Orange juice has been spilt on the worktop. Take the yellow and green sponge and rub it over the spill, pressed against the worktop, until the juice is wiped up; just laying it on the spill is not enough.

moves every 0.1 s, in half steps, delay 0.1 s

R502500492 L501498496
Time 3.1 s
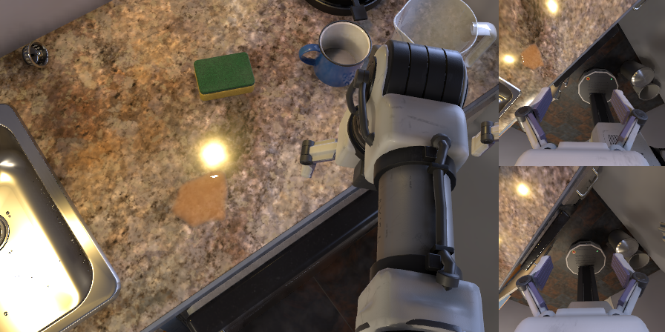C569 R597657314500600500598500482096e617636245 L539646302500600500598500483096e526583224

L494500504503502499500
R502500494 L482504515504506499500
L461512536509512497500
L441518552515518494492
L428526567520526492500
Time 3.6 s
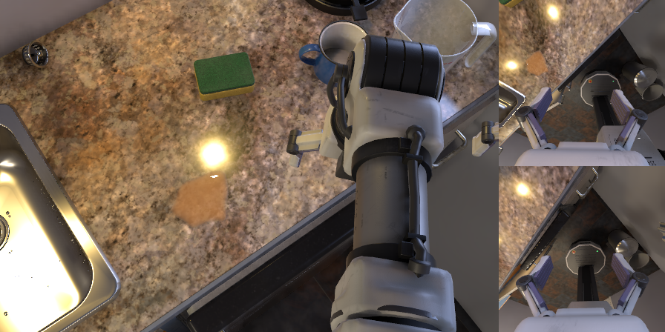C569 R597657314500600500598500482096e617635245 L532648308503600505597498476096e519584227

L421532573525532489500
L418532576529534488500
L418528578531534489500
L418524578530534491500
L418524576530534491500
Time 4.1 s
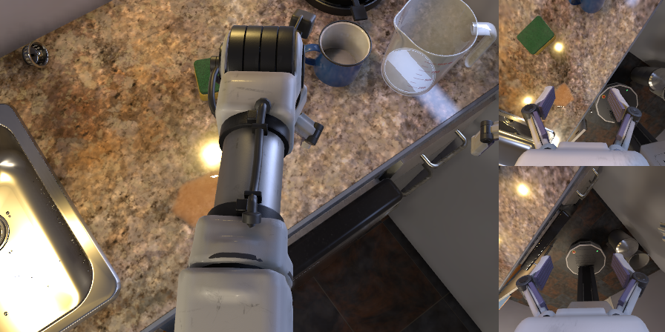C569 R597656314500600500598500482096e617635245 L513656327517596523586497449088e499592236

L418528578531536489500
L422534580531536489500
L427544581531534489500
L439552583528530490500
L456558578523526493500
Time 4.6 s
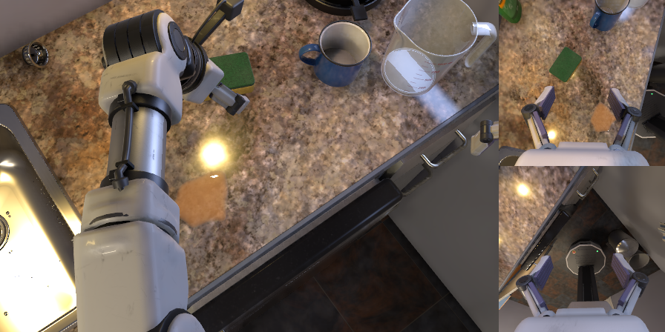C569 R597656314500600500598500482096e617635245 L494665346534586537568504427088e485609248

L476560568518520495500
L495554549514512496500
R506500489 L507540532
L508522513
L508508502
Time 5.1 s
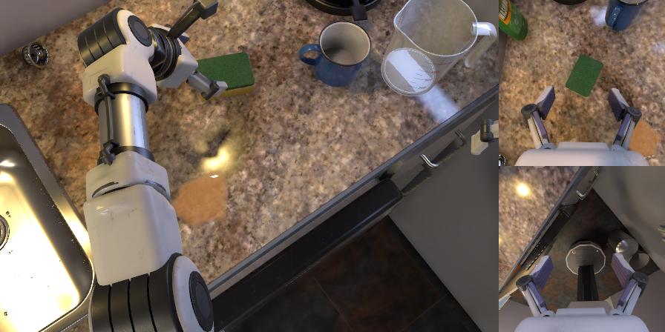C569 R597656314500600500598500482096e617636245 L491677358540582540561509421088e486624258

hold
hold
hold
hold
hold
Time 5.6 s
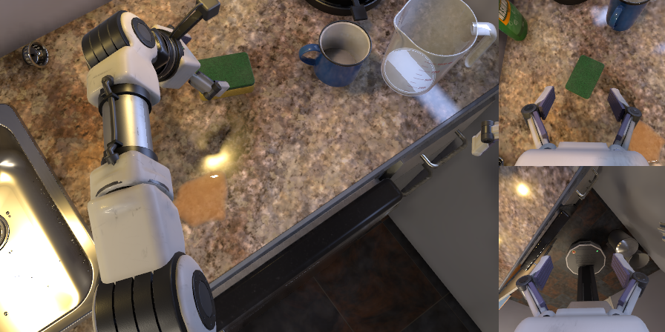C569 R597657314500600500598500482096e617636245 L491678358540582541561509421088e486624258

L504494493
hold
hold
hold
hold
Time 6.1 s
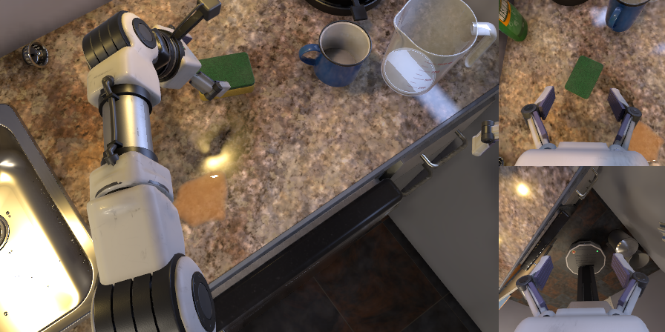C569 R597656314500600500598500482096e617636245 L492677358540582541561509421088e486623258

L507510498500500500508
L515524501
L527544509
L532556517
L533560521
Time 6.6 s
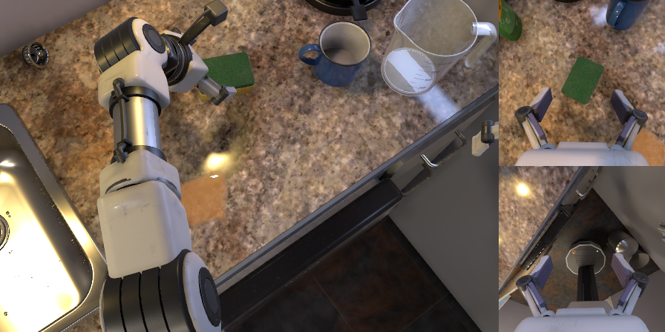C569 R597656314500600500598500482096e617636245 L496685360540582541561509421096e489627261

L529550522
L522536516
L515524507
L510512501
hold
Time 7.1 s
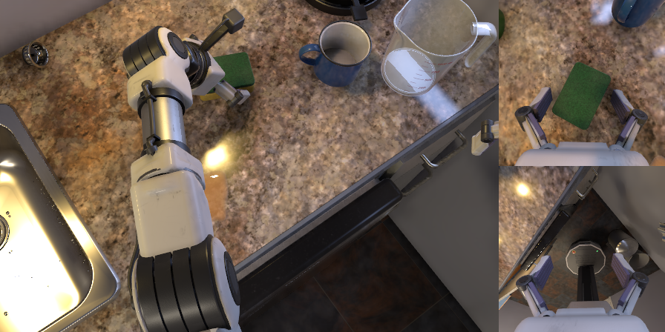C569 R597656314500600500598500482096e617636245 L500694364540582541561509421096e492634265

hold
L501496496500500500460
L501496496500500500460
L501498496500500500460
L502498494500500500461
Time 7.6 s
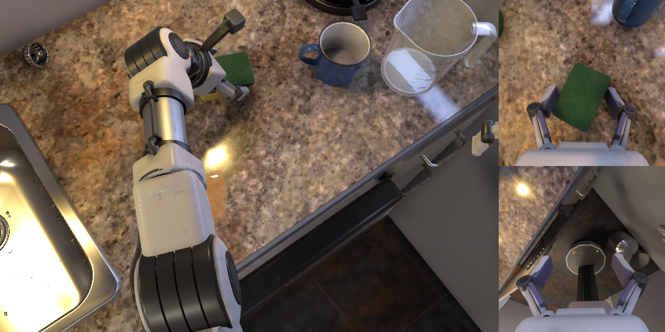C569 R597657314500600500598500482096e617636245 L500694364541582541561509421057e493634265

hold
hold
hold
hold
hold
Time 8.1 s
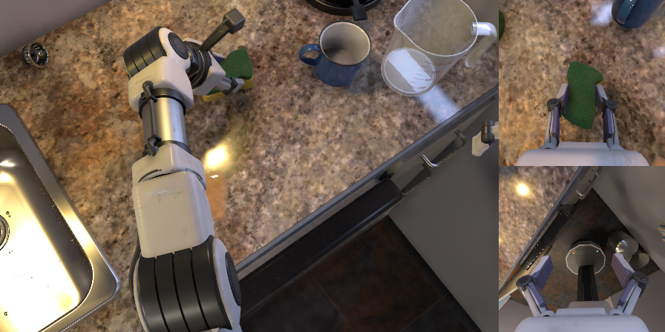C569 R597657314500600500598500482096e617636245 L500694364541582541561509421043e492634265

L499488489
L497470478
R502500492 L494450454
L489438429
L483444402498502499500
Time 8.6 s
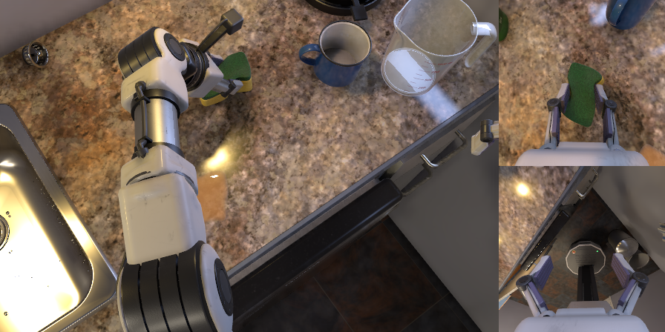C569 R597657314500600500598500482096e617636245 L499686357541582541561509421042e488622258

L480464388
L478484381496504499500
L479500384494504498500
L481518389
L485534398494502498500
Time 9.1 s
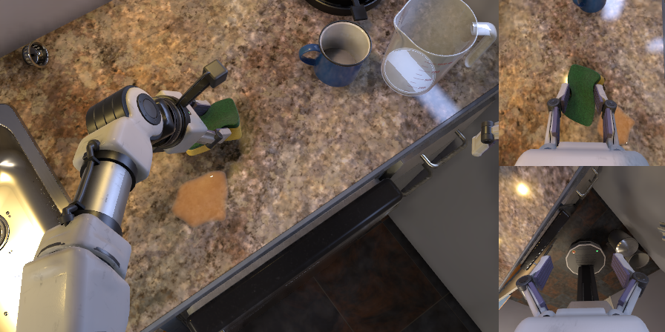C569 R597657314500600500598500482096e617636245 L494683331542582539560507420042e469608236

L489544418
L490546440496502501500
L493540462
L497530478497502501500
L500518487
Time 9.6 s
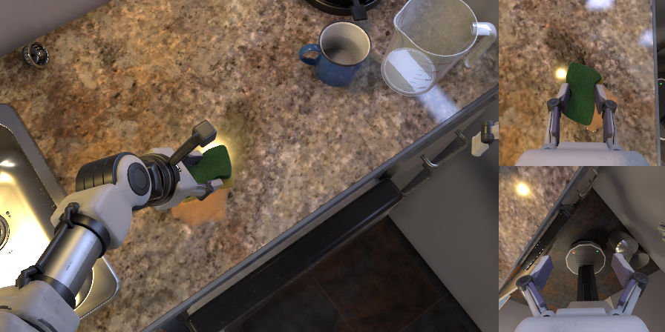C569 R597657314500600500598500482096e617636245 L492693318543582538559506419043e457612228

hold
hold
hold
hold
L494502494
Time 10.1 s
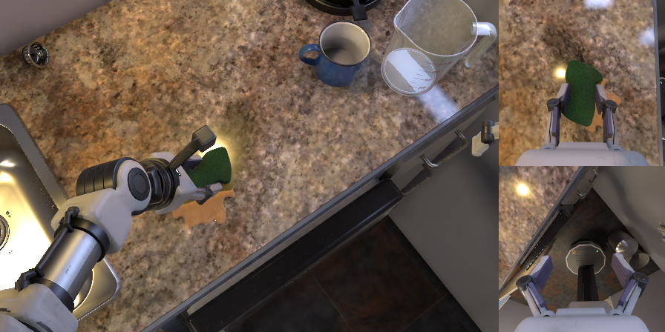C569 R597657314500600500598500482096e617636245 L492693317543582537559506419043e456612227

L480502489
L472504476
L473504453498500499500
L491502438
L516502432
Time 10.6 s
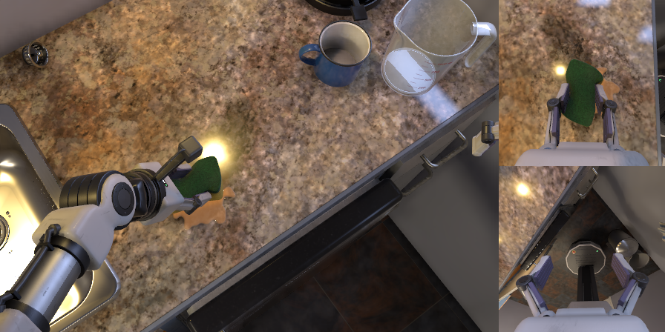C569 R597657314500600500598500482096e617636245 L487694311544582538559506419043e446618219

L540502442
L559502460
L560504490
L548504522
L522504547
